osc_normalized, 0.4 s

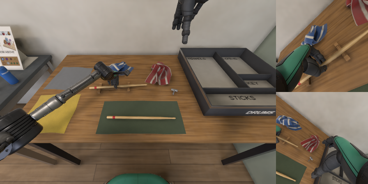R 510 -139 397, 0 0 -100, 100 0 0, 96, tips 15 -12 123, 21 106 124, 4 106 125, -13 107 122, -28 104 102. L 621 136 43, 1 0 -100, -100 1 -1, 9, tips 15 -33 124, 21 -58 126, 4 -57 125, -13 -55 122, -28 -53 109. Base. Head 0 43. Camera 120 0 535, 67 0 -74, 0 -100 0

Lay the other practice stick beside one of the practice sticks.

[0.000, 0.000, 0.000, 0.000, 0.000, 0.000, -1.00, 0.000, 0.000, 0.000, 0.000, 0.000, 0.000, 0.000, 0.000, 0.000, 0.000, 0.000, 0.000, 0.000, 0.000, 0.000, -0.177, -0.108, 0.139, 0.000, 0.012, -0.013, 1.00, 0.000, 0.000, 0.000, 0.000, 0.000, 0.000, 0.000, 0.000, 0.000, 0.000, 0.000, 0.000, 0.000, 0.000, 0.000, 0.000, 0.000, 0.000, 0.000, 0.000]
